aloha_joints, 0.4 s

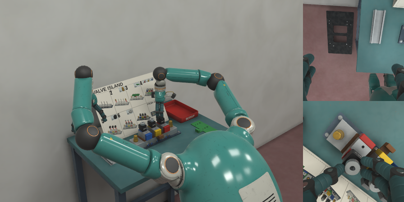R joints 138 57 -78 88 111 -100 -71, 530 -97 129, 0 0 -100, -70 71 0, 25, tips 0 -23 145, 12 20 146, -12 19 146. L joints 169 86 -104 84 -61 115 -57, 470 346 261, 0 0 -100, 0 -100 0, 126, tips 0 75 145, 12 -74 147, -12 -74 147. Torso joints 321. Base. Camera -750 920 1007, 72 -54 -44, -61 -79 -3
[2.949, 1.506, -1.820, 1.466, -1.058, 2.015, -0.993, 1.00, 0.000, 0.075, 0.145, 0.012, -0.074, 0.147, -0.012, -0.074, 0.147, 2.412, 0.990, -1.358, 1.534, 1.941, -1.749, -1.240, 0.20, 0.000, -0.023, 0.145, 0.012, 0.020, 0.146, -0.012, 0.019, 0.146, 0.321, 0.000, 0.000, 0.000]

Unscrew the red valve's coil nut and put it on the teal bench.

[2.947, 1.506, -1.820, 1.467, -1.058, 2.014, -0.993, 1.00, 0.000, 0.075, 0.145, 0.012, -0.074, 0.147, -0.012, -0.074, 0.147, 2.470, 1.000, -1.453, 1.536, 1.988, -1.696, -0.355, 0.20, 0.000, -0.022, 0.144, 0.012, 0.020, 0.146, -0.012, 0.020, 0.146, 0.321, 0.000, 0.000, 0.000]
